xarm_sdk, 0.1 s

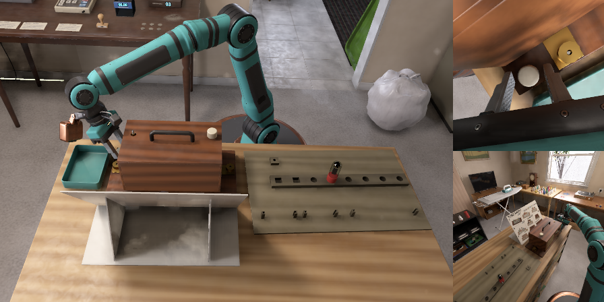R 439 -572 42, 17 37 -91, 91 -42 0, 44. Camera 1329 -367 954, -68 11 -72, 11 99 5
arm.set_servo_cartesian([439.0, -572.3, 42.0, -179.9, -24.0, 65.0])
arm.set_gripper_position(342)

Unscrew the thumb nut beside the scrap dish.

arm.set_servo_cartesian([439.4, -572.0, 48.2, -179.9, -24.0, 65.0])
